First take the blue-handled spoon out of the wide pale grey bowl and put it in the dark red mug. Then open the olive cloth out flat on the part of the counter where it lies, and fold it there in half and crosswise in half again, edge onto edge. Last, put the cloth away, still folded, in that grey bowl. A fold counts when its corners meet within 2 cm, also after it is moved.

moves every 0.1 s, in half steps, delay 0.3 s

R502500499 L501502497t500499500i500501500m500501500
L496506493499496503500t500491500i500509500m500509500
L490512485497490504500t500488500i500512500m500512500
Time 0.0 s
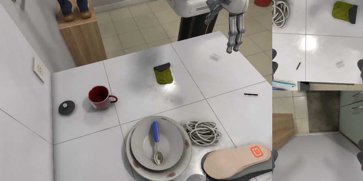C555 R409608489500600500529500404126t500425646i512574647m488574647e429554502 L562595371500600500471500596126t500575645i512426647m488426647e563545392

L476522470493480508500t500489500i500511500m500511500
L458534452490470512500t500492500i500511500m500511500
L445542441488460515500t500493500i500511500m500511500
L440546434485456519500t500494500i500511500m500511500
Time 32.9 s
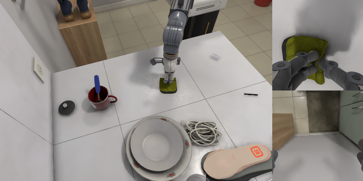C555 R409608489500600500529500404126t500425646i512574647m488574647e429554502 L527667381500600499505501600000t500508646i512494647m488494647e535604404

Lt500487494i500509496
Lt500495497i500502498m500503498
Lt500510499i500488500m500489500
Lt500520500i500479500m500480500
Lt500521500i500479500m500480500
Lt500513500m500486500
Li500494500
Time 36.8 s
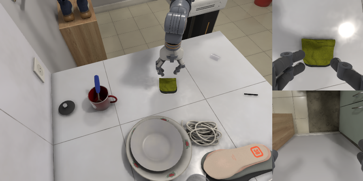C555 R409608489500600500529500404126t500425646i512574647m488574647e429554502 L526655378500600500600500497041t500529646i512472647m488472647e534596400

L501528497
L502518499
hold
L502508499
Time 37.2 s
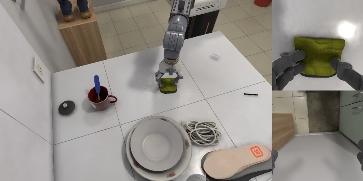C555 R409608489500600500529500404126t500425646i512574647m488574647e429554503 L526668376500600500600500498041t500529646i512472647m488472647e534605398

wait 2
Lt500495500i500505500m500505500
L502506499
Lt500495500m500505500
Lt500495500i500505500m500505500
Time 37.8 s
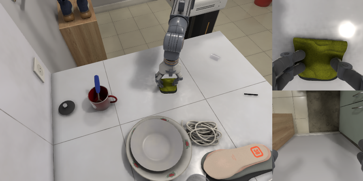C555 R409608489500600500529500404126t500425646i512574647m488574647e429554502 L526668376500600500600500498040t500529646i512472646m488472647e534605398

Lt500495500m500505500
Lt500495500i500504500m500505500
Lt500495500i500504500m500504500
Lt500495500i500504500m500504500
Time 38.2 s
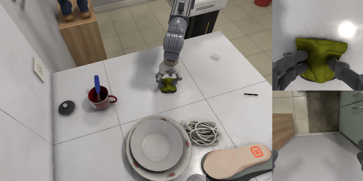C555 R409608489500600500529500404126t500425646i512574647m488574647e429554502 L526668376500600500600500498029t500523646i512478646m488478646e534605398

Lt500495500i500504500m500504500
Lt500495500i500504500m500504500
Lt500495500m500504500
Lt500495500i500503500m500504500
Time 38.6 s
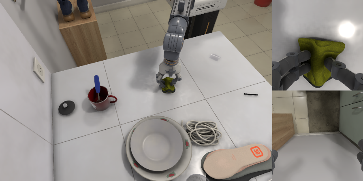C555 R409608489500600500529500404126t500425646i512574647m488574647e429554502 L526668376500600500600500498018t500518645i512482646m488483646e534605398

Lt500495500i500503500m500504500
Lt500496500i500503500m500504500
Lt500495500i500503501m500504500
Lt500495500i500503501m500504500
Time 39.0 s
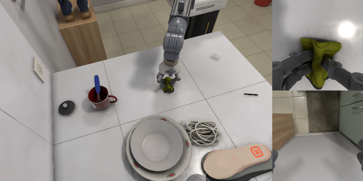C555 R409608489500600500529500404126t500425646i512574647m488574647e429554502 L526668376500600500600500498009t500512645i512486646m488487646e534605398

Lt500500499i500504500m500505500
Li500506500m500506500
Lt500500499m500507499
Lt500499500i500506500m500501500
Lt500499500i500506500
L504506498i500504499m500499499
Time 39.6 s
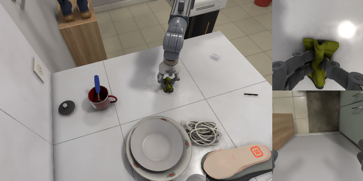C555 R409608489500600500529500404126t500425646i512574647m488574647e429554502 L526668376500600500600500498005t500512646i512490647m488490647e534605398

Lt500490496i500507497m500509497
Lt500481491i500514493m500516493
Lt500475486i500519490m500520490
Lt500476487m500519491
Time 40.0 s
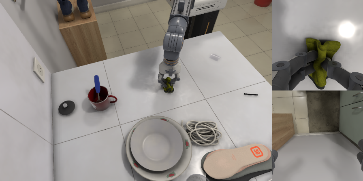C555 R409608489500600500529500404126t500425646i512574647m488574647e429554502 L526668376500600500600500498004t500512646i512493647m488491647e534605398

Li500518491
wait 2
L502496499501500497500
L502486499502500495500
L502476499500502487500
L502470499500502478500
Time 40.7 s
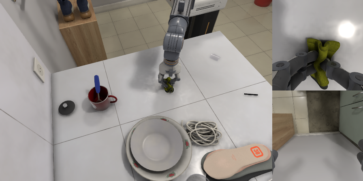C555 R409608489500600500529500404126t500425646i512574647m488574647e429554502 L526668376501600500600499498001t500511645i512493646m488493646e534605398

L504476500500500469500
L508484498499500462500
L511492499499500458500
L510496497499500458500
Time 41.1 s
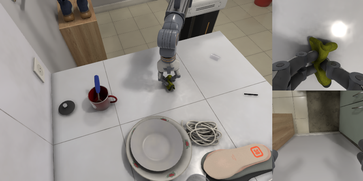C555 R409608489500600500529500404126t500425646i512574647m488574647e429554502 L527663376515599500599485497000t500511645i512494646m488493646e527601398

L510498497499500458500
L510498497500500460500
L508498498501500470500
L504500500500500482500
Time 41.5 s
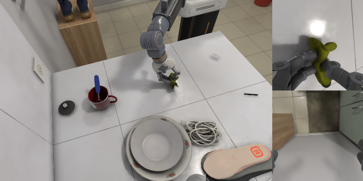C555 R409608489500600500529500404126t500425646i512574647m488574647e429554502 L530661376543590499590457497000t500511645i512494646m488494646e515604397

L503500501500500491500
hold
hold
hold
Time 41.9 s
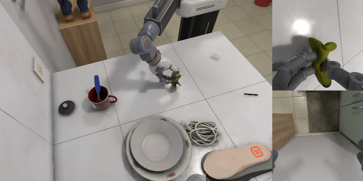C555 R409608489500600500529500404126t500425646i512574647m488574647e429554502 L531660376557582499582443497000t500511645i512494646m488494646e509607397

L498512496
L492522497
L487524497499500503500
L484522499498500510500
L481516498499500516500
